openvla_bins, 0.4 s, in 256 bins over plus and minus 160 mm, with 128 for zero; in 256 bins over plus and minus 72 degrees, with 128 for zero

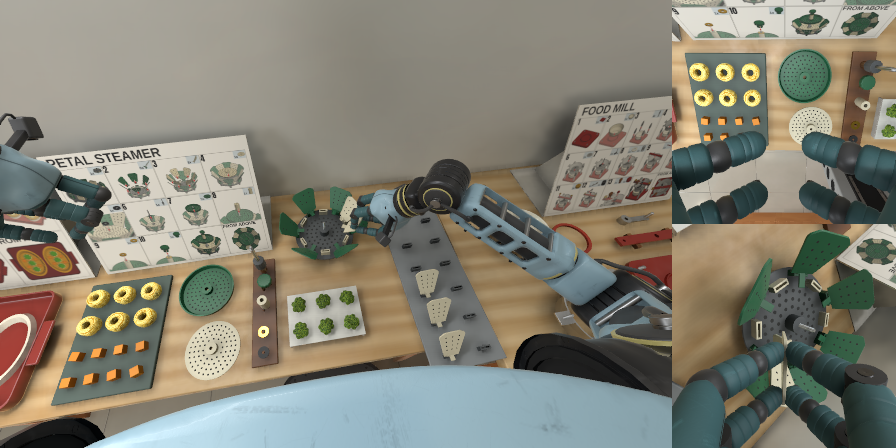R 57 -7 595, -52 24 82, -76 -57 -31, 0, tips 18 -6 131, 19 8 131, -19 7 131, -19 -8 131. L -366 8 370, 0 54 84, 99 -13 8, 20, tips 19 18 109, 19 -18 109, -19 -18 109, -19 18 109. Base. Head -9 57. Camera 638, 0 -54 -84

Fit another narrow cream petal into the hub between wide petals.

128 134 137 128 128 128 0 128 128 128 128 128 128 128 128 128 128 128 128 128 128 128 128 128 128 45 128 128 128 128 128 128 128 128 128 128 128 128 128 128 128 128 128
